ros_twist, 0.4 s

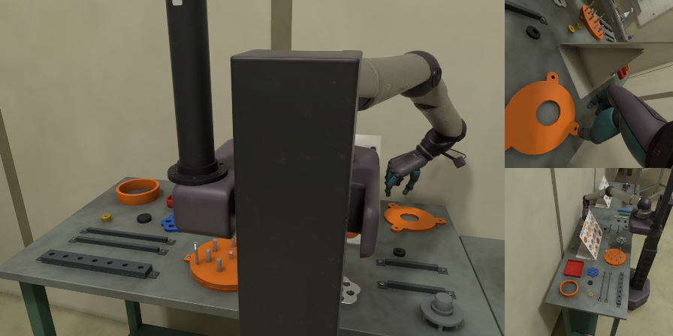R 616 -189 73, 26 15 -96, -49 87 0, 26, tips 15 18 125, 15 74 125, 6 44 74, -10 40 66, -22 39 60. Base. Camera -558 -82 586, 89 27 -36, 28 -96 -1

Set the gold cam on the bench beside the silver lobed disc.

twist: {linear: {x: 0.000, y: -0.002, z: -0.002}, angular: {x: 0.00, y: 0.00, z: 0.02}}
gripper: {position: 0.021}
thumb: {thumb_x: 0.000, thumb_y: 0.005, thumb_z: 0.000}
index: {index_x: 0.000, index_y: -0.003, index_z: 0.000}
middle: {middle_x: -0.001, middle_y: -0.001, middle_z: 0.001}
ring: {ring_x: 0.000, ring_y: 0.000, ring_z: -0.003}
little: {little_x: 0.002, little_y: 0.000, little_z: 0.000}
cmd_vel: {linear: {x: 0.000, y: 0.000}, angular: {z: 0.000}}
